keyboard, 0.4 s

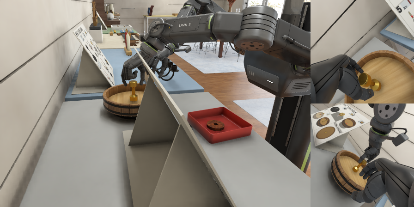R 7 258 868, -21 94 -27, -58 -34 -74, 40, tips 13 13 105, 18 65 105, 4 65 105, -10 65 102, -23 68 92. L -76 258 761, 0 100 0, 97 0 24, 28, tips 13 -11 105, 12 -67 105, 6 -36 62, -8 -34 56, -18 -33 50. Base. Camera 366, 0 41 91, 100 -1 0

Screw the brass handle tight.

L> w1 q7
